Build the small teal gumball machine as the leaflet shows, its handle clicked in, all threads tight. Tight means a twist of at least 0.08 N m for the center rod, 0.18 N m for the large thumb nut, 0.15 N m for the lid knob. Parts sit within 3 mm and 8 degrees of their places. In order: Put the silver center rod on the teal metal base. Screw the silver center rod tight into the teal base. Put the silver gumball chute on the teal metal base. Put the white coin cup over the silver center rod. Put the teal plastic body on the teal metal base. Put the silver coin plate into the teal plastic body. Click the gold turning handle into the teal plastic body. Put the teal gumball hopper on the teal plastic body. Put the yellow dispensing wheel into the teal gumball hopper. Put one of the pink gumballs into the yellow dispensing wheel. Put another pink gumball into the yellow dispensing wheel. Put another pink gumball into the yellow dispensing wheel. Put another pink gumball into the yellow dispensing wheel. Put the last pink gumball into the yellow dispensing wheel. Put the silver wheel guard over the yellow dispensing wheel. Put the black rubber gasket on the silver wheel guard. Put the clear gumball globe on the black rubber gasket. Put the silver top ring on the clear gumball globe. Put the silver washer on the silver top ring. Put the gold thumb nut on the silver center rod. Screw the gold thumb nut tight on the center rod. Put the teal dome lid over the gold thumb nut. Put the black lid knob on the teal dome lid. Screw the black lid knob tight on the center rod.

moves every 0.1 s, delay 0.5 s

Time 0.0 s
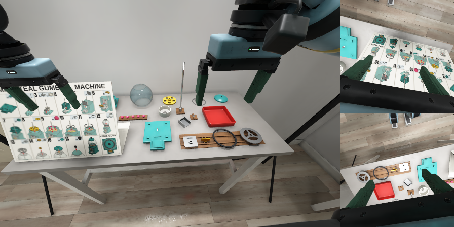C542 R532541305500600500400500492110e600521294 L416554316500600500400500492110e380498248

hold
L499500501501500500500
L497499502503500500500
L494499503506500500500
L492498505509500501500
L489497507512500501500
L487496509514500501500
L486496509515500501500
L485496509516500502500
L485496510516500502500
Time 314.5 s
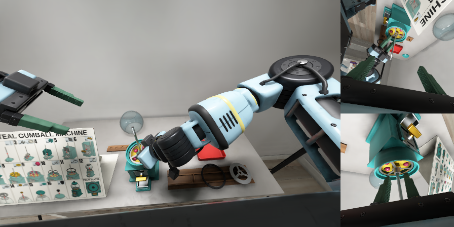C542 R477599307447576538442500418033e574530312 L437553307565574516476500597101e357536239

R530501491490510490500
R530501492490510490505
R528502493489510491500
R525504495489510493506
R523507497488510494500
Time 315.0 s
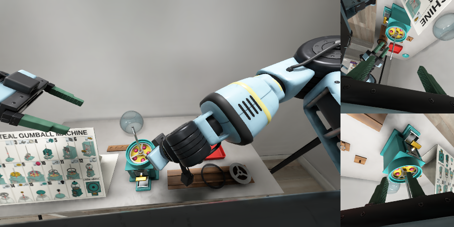C542 R492597302465587533430499429048e579521309 L437553307565574516476500597101e358536239

R522509499487509494505e513504498
R521510500487509494500
R521509500487510494505
R521508500488510495500
R520509500488510495505
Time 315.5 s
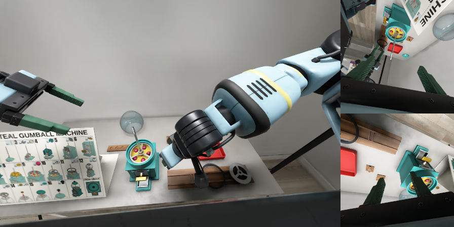C542 R505598299482596521419497442059e586520306 L437553307565574516476500597101e358536239

R520510500487510495500
R520509500487510495506
R520509500487510495500
R520509500488509495505e510508497
R520508499488510494500
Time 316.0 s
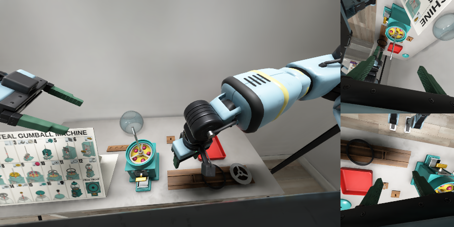C542 R517603298494600499409494459074e594524305 L437553307565574516476500597101e358536239

R520508499487510495505
R519510500487510496500
R518510500488510496505
R518512500488511498500
R516514499488511499505
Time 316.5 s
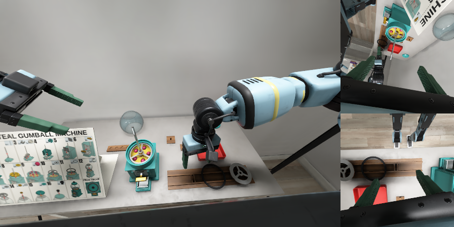C542 R528608298501597475403495478085e601529303 L437553307565574516476500597101e357536239

R516516499488511500500
R515516500488511501504
R514516500488512502500e512515493
R514516499489512501504
R513516499489510501500
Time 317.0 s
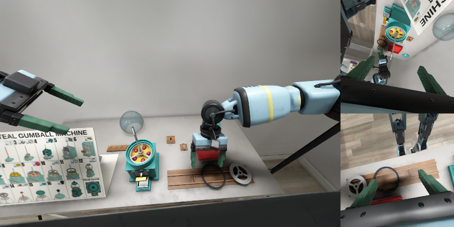C542 R538613298499588453400498499100e608538301 L437553307565574516476500597101e358536239

R511516500490509501500
R509515501493507501500
R506515500496505501500
R503515499
R501515500499501500500
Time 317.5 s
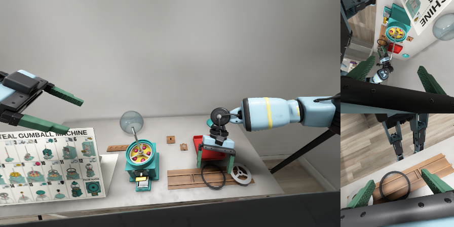C542 R546622298485575436402499521108e614547298 L437553307565574516476500597101e357536239

R500514500
R500511500
R500508500
R500505500
hold
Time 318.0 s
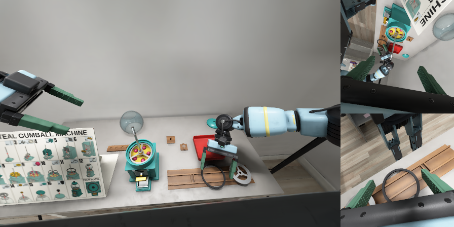C542 R550631298477568431405500531108e615554297 L437553307565574516476500597101e357536239

R500501500
hold
hold
hold
R500501500
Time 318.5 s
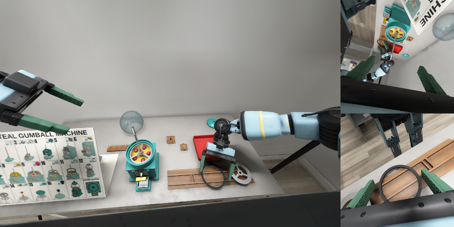C542 R550635298477568430405500531108e614556297 L437553307565574516476500597101e357536239

R500503500
R500504501
R500504501
R500504501
R500504500e497499502
R500503500
hold
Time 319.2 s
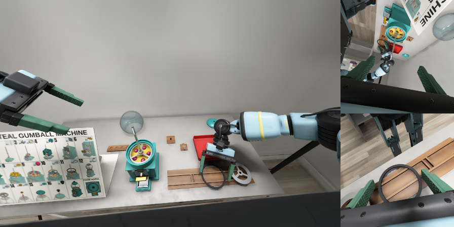C542 R550637298477568430405500531108e614557297 L437553307565574516476500597101e357536239

hold
hold
hold
R500500500
R500501500
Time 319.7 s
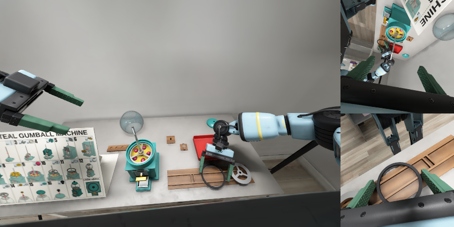C542 R550638298477568430405500531108e613557298 L437553307565574516476500597101e357536239

R500502500
R500502500
R500502500
R500502500
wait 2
R500501500500500500494
hold
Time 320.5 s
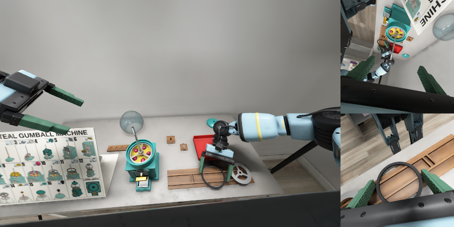C542 R550639298477568430405500531108e612557298 L437553307565574516476500597101e358536239

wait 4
R500499500
R500498500
R500495500
R500492500
R500490500
R500489500
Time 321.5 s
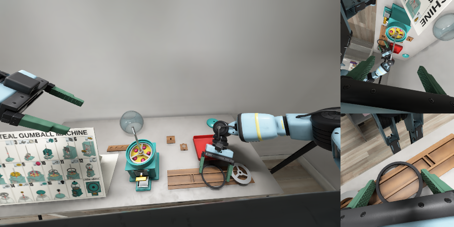C542 R550639298477568430405500531107e612557298 L437553307565574516476500597101e357536239

R500490500
R500492500
R501494500
R501496501
R500498500
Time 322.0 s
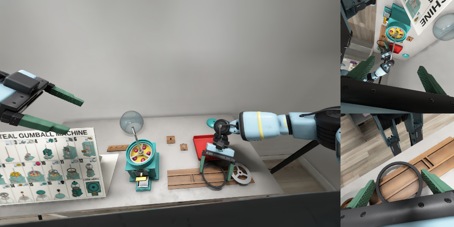C542 R550636298477568430405500531107e614555297 L437553307565574516476500597101e357536239

hold
hold
hold
R498496501
R496492501500501500500
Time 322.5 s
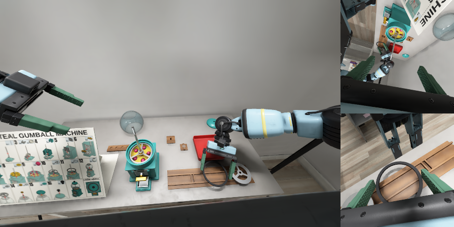C542 R550632298477568430405500531107e615554297 L437553307565574516476500597101e357536239

R494486502500503500500
R492480502500504500500
R488474503500504500500e501485500
R486471504500505500500
R486469504500506500500
R487469504499506500500
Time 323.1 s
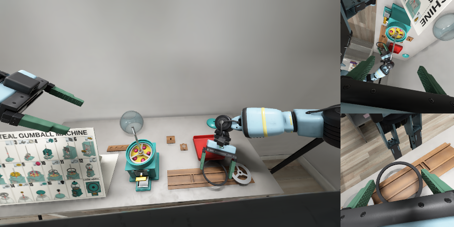C542 R549630298476568431405500532107e615552297 L437553307565574516476500597101e357536239

R487469504499506500500
R486470504500505500500e500485499
R484470504500506501500
R482471505499506501500
R480472505500506500500
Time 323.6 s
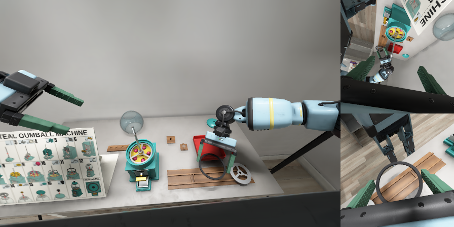C542 R541613300469568434409500542107e616545296 L437553307565574516476500597101e358536239

R476472506500507500500e492485504
R473472506500508500500
R471473507500508500500
R470474507500508501500
R470474507500508501500
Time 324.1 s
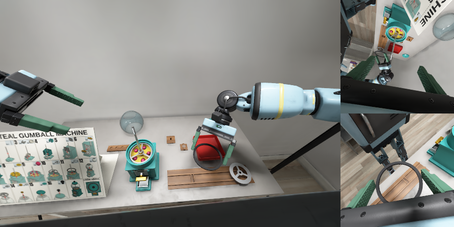C542 R532596303462568437415500552107e615538296 L437553307565574516476500597101e357536239

R470473508500508500500e484484506
R471474507500508500500
R471474507500508500500
R471475507500508501500
R472479506500507501500e483485504
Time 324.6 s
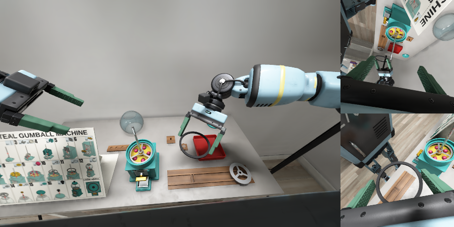C542 R518583306454568443422500563107e608531300 L437553307565574516476500597101e358536239

R472483506500506500500
R471488504500506500500
R471492502500505500500
R472496501500504500500
R472498501500504501500
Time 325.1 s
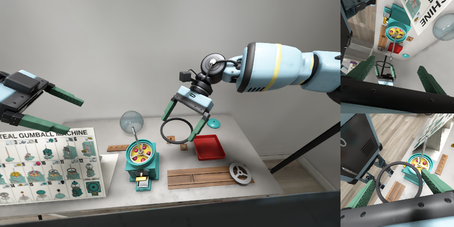C542 R502569310446568450433500574107e599522302 L437553307565574516476500597101e358537239

R472499501500504501500
R472500501500503500500e478494504
R476504501501503500500
R481509500
R489515500500502500500
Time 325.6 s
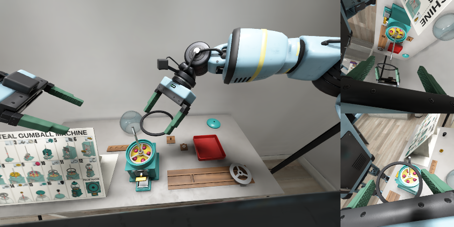C542 R486564312442568456440500580107e588519305 L437553307565574516476500597101e358536239

R494521500
R497525499
R498527499
R499528499
R499528499
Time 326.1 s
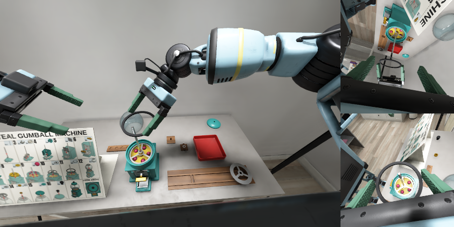C542 R473566312439568459444500583107e578519308 L437553306565574516476500597101e358536239

R499527499e496511503
R499527499
R498524499
R498523498
R497518499
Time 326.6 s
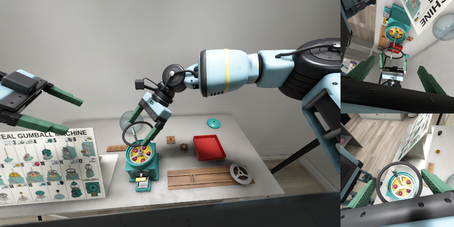C542 R472582311439568459445500583107e577526310 L437553306565574516476500597101e358536239

R497515498
R497513498
R496513498
R497511498
R498509498
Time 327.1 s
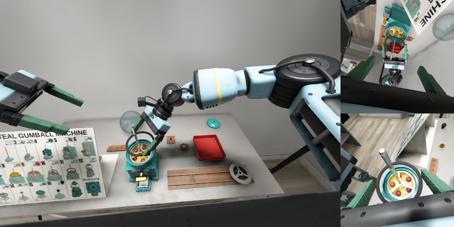C542 R471594311439568459445500583107e574533312 L437553307565574516476500597101e358536239

R499506499
R499504500
R499503500
hold
R500500500
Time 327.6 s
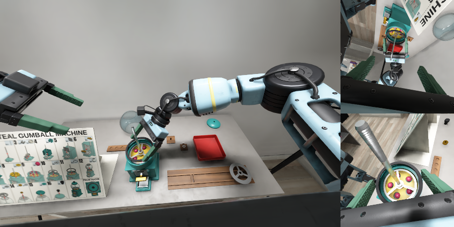C542 R469601310439568459445500583107e572537313 L437553307565574516476500597101e358536239

hold
hold
R501500500
R501501500
R501502500
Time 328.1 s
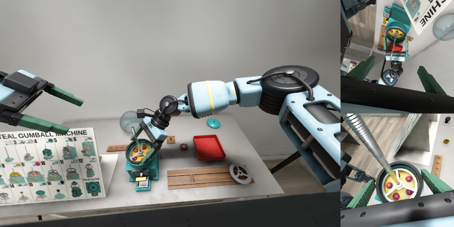C542 R469602310439568459445500583107e572538313 L437553307565574516476500597101e357536239

R501502500
R501502500
R501502500
hold
R500501500
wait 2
